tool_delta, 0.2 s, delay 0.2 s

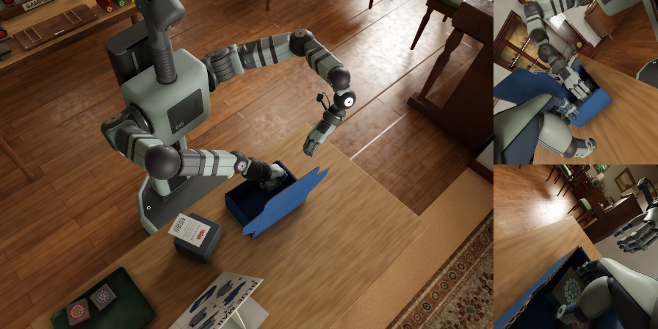R 100 1183 690, 2 100 -6, 80 2 60, 53, tips 13 6 105, 18 71 105, 4 71 105, -10 71 102. L 240 1099 781, -6 100 -6, 68 9 73, 44, tips 13 -10 104, 18 -68 105, 4 -67 105, -11 -68 102. Base. Camera 2017, 1 84 54, 100 -1 0

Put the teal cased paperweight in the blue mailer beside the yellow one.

R501500510500500500485t501521498i500489499m499493499r499498500 L500500500500500500499t500501500i500500500m500500500r500499500 B500500500
